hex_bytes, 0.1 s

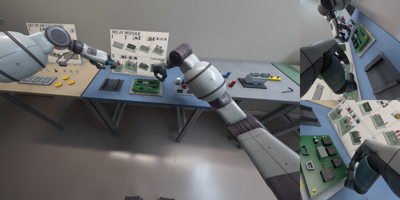R 61 448 567, -3 100 5, -53 -6 85, 6, tips 24 38 133, 27 74 135, 9 56 79. L -262 358 562, 8 87 49, -100 6 5, 17, tips 25 -32 133, 25 -85 135, 9 -54 92. Base. Camera 493, 0 77 64, 100 0 0

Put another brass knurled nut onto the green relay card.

8027FB808800800800FFF800800800800800800800800800800800800800800800DAE800800800800800800800800800800800800
